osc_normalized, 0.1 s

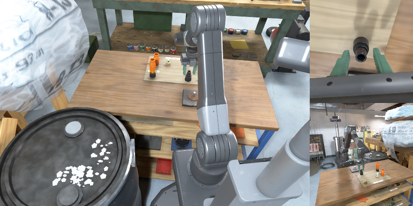R 631 -39 916, 0 0 -100, 0 -100 0, 46. Base. Camera -325 259 1725, 67 -7 -74, -10 -99 0

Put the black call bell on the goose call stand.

[-0.002, 0.004, 0.001, 0.005, 0.003, 0.000, 0.89, 0.000, 0.000, 0.000]
